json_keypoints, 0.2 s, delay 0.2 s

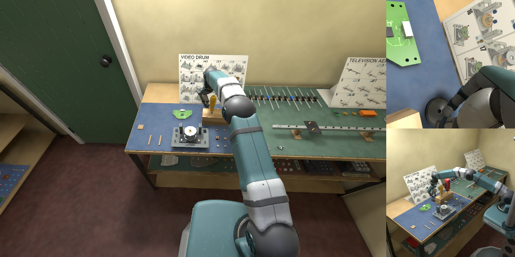R 707 223 47, -28 -32 -91, 73 55 -42, 0, tips 15 36 125, 16 58 126, 6 44 74. Base. Head 10 53. Camera 13 186 729, 59 11 -80, 18 -98 0
{"arm": {"points": [740.3, 261.7, 155.3, 699.8, 217.7, 50.8, 714.3, 228.7, 42.5], "thumb": [15.3, 36.3, 124.7], "index": [15.8, 57.5, 125.7], "middle": [6.4, 43.8, 74.4]}, "base": [0.0, 0.0, 0.000], "head": [0.177, 0.923]}

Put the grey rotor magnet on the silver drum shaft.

{"arm": {"points": [740.1, 259.2, 154.8, 699.1, 214.9, 50.6, 713.8, 226.0, 42.0], "thumb": [15.2, 36.3, 124.8], "index": [15.7, 57.5, 125.7], "middle": [6.4, 43.8, 74.5]}, "head": [0.174, 0.923]}
